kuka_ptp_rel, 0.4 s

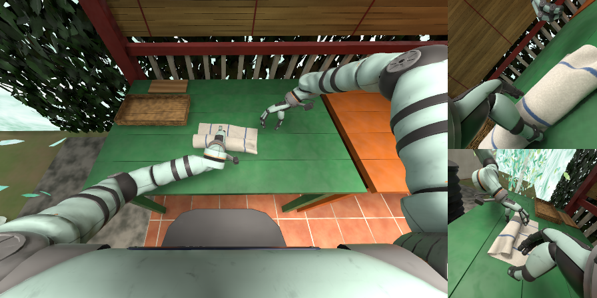R joints 96 41 -138 60 -149 -71 -65, 510 -198 109, -40 8 -91, 27 96 -4, 34, tips 13 16 104, 17 62 105, 4 63 105. L joints 38 20 -64 96 5 -84 102, 490 8 34, 39 -3 -92, -92 7 -39, 75, tips 13 4 104, 17 -81 107, 3 -86 105. Torso joints 294. Base. Head 0 55. Camera 104 -1 607, 51 0 -86, 0 -100 0

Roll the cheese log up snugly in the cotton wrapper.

R: PTP_REL {A1 -0.06, A2 -0.03, A3 0.02, A4 -0.12, A5 0.03, A6 -0.09, A7 0.04}
R: GRIP(34.1)
L: PTP_REL {A1 -2.91, A2 0.90, A3 -2.95, A4 0.81, A5 -11.71, A6 1.57, A7 5.39}
L: GRIP(63.1)
L: SET_thumb({thumb_x 0.2, thumb_y -5.6, thumb_z -0.1})
L: SET_index({index_x -0.2, index_y -2.0, index_z -0.1})
L: SET_middle({middle_x 0.1, middle_y 6.0, middle_z -0.1})
